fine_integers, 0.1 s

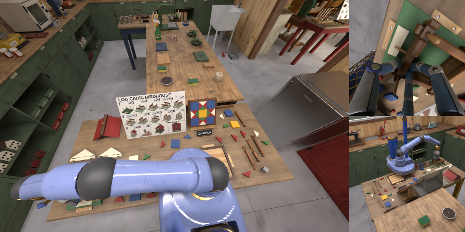R 99 584 70, -3 -10 -99, 100 -3 -2, 15, tips 0 -21 147, 8 10 143, -7 10 143. Base. Head -8 55. Camera 11 141 768, 57 -8 -82, -14 -99 0
9871,58381,6966,22182,21458,-1353,1486,0,-2080,14651,810,1005,14276,-704,1044,14271,0,0,0,-1401,9606

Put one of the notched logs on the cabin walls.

10047,58787,7299,21756,21024,-2081,2810,0,-2728,14648,1716,1305,14475,-1699,1392,14470,7,1,1,-1412,9597
